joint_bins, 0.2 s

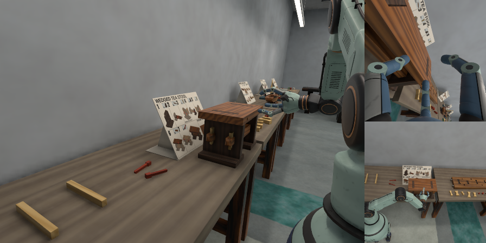R joints 85 50 95 -77 -79 84, 262 -590 262, 97 -20 -15, -5 -75 66, 74, tips 0 -45 147, 39 23 147, -38 23 147. Torso joints 286. Base. Camera 90 404 399, 51 -83 -25, -85 -53 4

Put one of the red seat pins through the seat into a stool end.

117 98 152 135 162 144 132 128 128 128 128 128 128 128 128 128 128 128 128 128
